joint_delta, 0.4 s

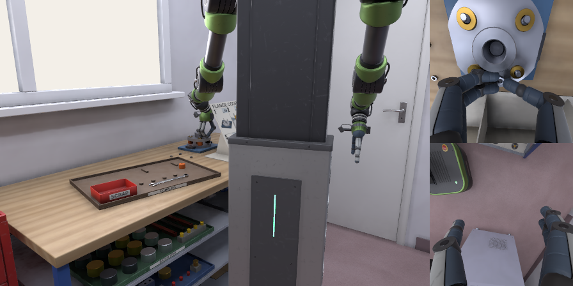R joints 0 39 37 0 -116 0, 600 -221 45, 0 0 -100, 100 0 0, 126, tips 0 -75 146, 12 74 147, -12 74 147. L joints 33 38 43 36 -60 115, 648 518 69, -1 0 -100, 94 -34 -1, 5, tips 0 11 129, 12 -11 130, -12 -10 131. Torso joints 816. Base. Camera -929 -129 436, 91 35 -23, 35 -94 -1

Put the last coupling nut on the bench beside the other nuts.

L501500497504502497495t500496499i500503500m500503499 B500500500
